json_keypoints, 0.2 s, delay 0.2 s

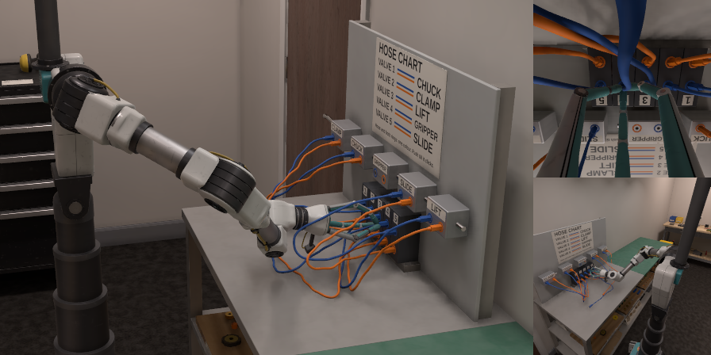R 762 -187 106, 98 0 -19, 10 87 49, 2, tips 0 -6 200, 10 6 201, -2 4 197. Base. Camera -142 -2156 1025, 27 90 -34, 96 -29 1
{"arm": {"points": [643.7, -186.9, 128.7, 760.5, -196.8, 100.9, 762.7, -177.9, 111.6], "thumb": [0.0, -6.1, 200.4], "index": [9.6, 6.2, 200.8], "middle": [-2.2, 3.8, 197.5]}, "base": [0.0, 0.0, 0.000]}

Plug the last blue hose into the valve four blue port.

{"arm": {"points": [638.9, -184.1, 122.8, 755.7, -195.9, 95.3, 758.2, -174.8, 107.3], "thumb": [0.0, -6.8, 198.9], "index": [-7.5, 2.5, 195.7], "middle": [-11.3, 1.6, 202.0]}, "base": [0.1, 0.0, 0.000]}
